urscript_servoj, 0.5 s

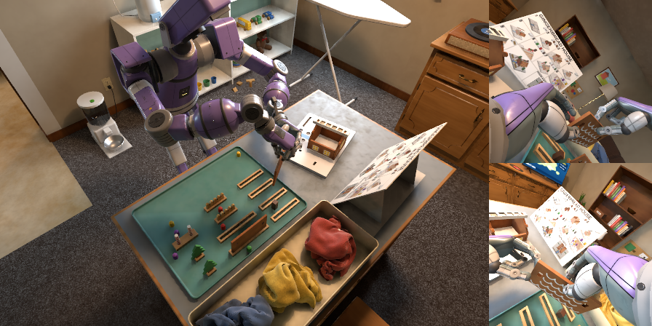R joints 114 15 -71 75 -113 72 -156, 626 52 1033, 0 1 -100, 82 57 0, 2, tips 16 38 124, 23 55 126, 7 55 125, -10 42 56. L joints 52 52 -43 118 156 28 -11, 579 123 997, 55 -84 0, -84 -55 5, 20, tips 15 -30 124, 23 -65 125, 6 -65 125, -10 -40 66. Torso joints 401. Base. Camera 1111 -478 1816, -52 40 -76, 61 79 -1
servoj([1.9963, 0.2535, -1.2352, 1.3139, -1.9790, 1.2581, -2.7204]) # right
rq_move(250) # right
set_thumb([0.016, 0.038, 0.124]) # right
set_index([0.023, 0.055, 0.126]) # right
set_middle([0.007, 0.055, 0.125]) # right
set_ring([-0.010, 0.042, 0.056]) # right
servoj([0.9030, 0.9077, -0.7465, 2.0534, 2.7145, 0.4949, -0.1905]) # left
rq_move(201) # left
set_thumb([0.015, -0.030, 0.124]) # left
set_index([0.023, -0.065, 0.125]) # left
set_middle([0.006, -0.065, 0.125]) # left
set_ring([-0.010, -0.040, 0.066]) # left
set_torso([0.401])
set_base([0.000, 0.000, 0.0000])

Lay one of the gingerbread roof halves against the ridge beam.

servoj([1.9971, 0.2536, -1.2345, 1.3138, -1.9782, 1.2586, -2.7207]) # right
rq_move(255) # right
set_thumb([0.017, 0.055, 0.118]) # right
set_index([0.022, 0.047, 0.123]) # right
set_middle([0.006, 0.045, 0.121]) # right
servoj([0.9353, 0.9051, -0.7793, 2.0466, 2.7086, 0.5091, -0.1763]) # left
set_thumb([0.015, -0.029, 0.124]) # left
set_index([0.023, -0.064, 0.126]) # left
set_middle([0.006, -0.064, 0.125]) # left
set_ring([-0.011, -0.040, 0.066]) # left
